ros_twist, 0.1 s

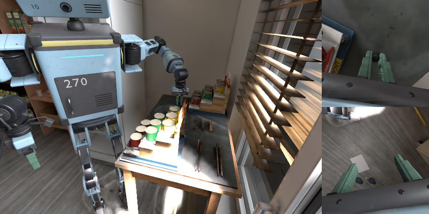R 298 -247 108, 0 1 -100, 97 25 0, 77. L 88 551 64, 0 0 -100, -50 -87 0, 15. Base. Camera 891 -49 551, -77 44 -46, 48 87 2

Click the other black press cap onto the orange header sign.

right_twist: {linear: {x: 0.000, y: 0.000, z: 0.000}, angular: {x: 0.00, y: 0.00, z: 0.00}}
right_gripper: {position: 0.077}
left_twist: {linear: {x: 0.142, y: -0.048, z: 0.044}, angular: {x: 0.08, y: -0.01, z: -0.26}}
left_gripper: {position: 0.000}
cmd_vel: {linear: {x: 0.000, y: 0.000}, angular: {z: 0.00}}
